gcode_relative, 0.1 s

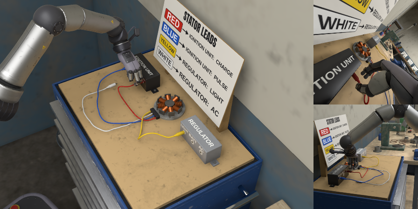R 533 -251 55, 2 0 -100, -25 -97 0, 22, tips 13 22 104, 20 56 105, 5 57 106, -8 34 55. Base. Camera -227 -1091 1067, 51 49 -71, 69 -72 0

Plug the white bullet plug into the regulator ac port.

G91 G1 X-1.3 Y-0.1 Z2.2 A0.2 B0.5 C-0.1 S22.1
